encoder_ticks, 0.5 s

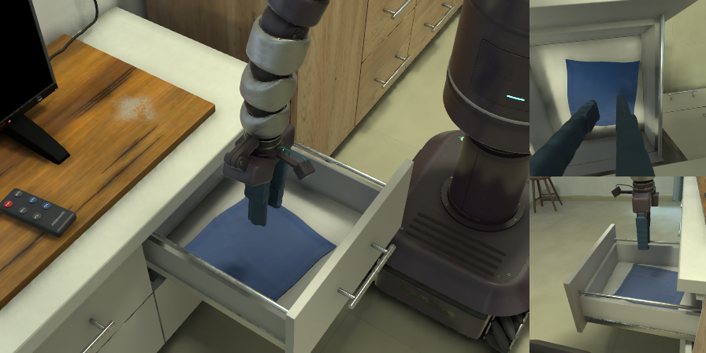R joints 24 25 6 20 -1 7 51, 532 -279 487, 9 -1 -100, 99 6 9, 36. Torso joints 32. Camera 1211 223 1520, -55 -39 -74, -57 82 -1
2315,2334,2122,2270,2037,2130,2632,36,32

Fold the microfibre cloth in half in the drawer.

2312,2334,2124,2270,2035,2130,2632,36,22
